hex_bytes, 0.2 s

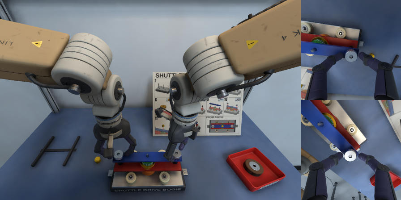R 84 374 236, 0 100 0, 68 0 73, 36, tips 0 -27 146, 0 26 147. L -100 375 231, -1 100 0, -98 -1 -20, 36, tips 0 26 146, 0 -26 147. Base. Camera 506, 0 59 81, 100 0 0

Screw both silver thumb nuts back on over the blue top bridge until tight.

7FE80080A8028033C0C998008408088007C28007FF7FE80A80F7FC3C4CB98007BA800800854803800800800
